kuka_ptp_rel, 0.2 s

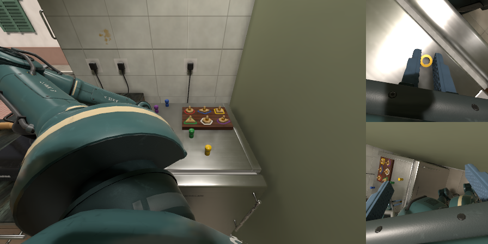R joints 31 132 44 97 -27 99 -126, 187 -237 580, 60 31 -74, -2 -92 -40, 110. L joints 62 125 -100 124 -60 58 -108, 152 413 15, 3 -50 -87, -100 -5 0, 19. Torso joints 379. Base. Head 60 38. Camera 72 75 470, 39 68 -62, 87 -50 0

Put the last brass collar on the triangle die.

L: PTP_REL {A1 0.00, A2 -0.05, A3 -0.02, A4 -0.01, A5 -0.01, A6 0.01, A7 0.00}
L: GRIP(0.0)
